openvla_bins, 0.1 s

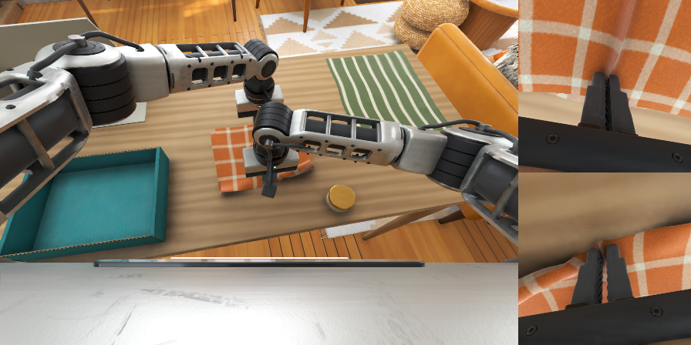R 23 16 563, 0 45 89, -99 15 -8, 7. L 0 -127 633, 0 46 89, -99 15 -8, 2. Base. Head 0 63. Camera 523, 0 -45 -89

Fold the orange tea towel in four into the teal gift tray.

128 128 128 128 128 128 10 128 130 127 125 129 128 3 128 128 128 128 128
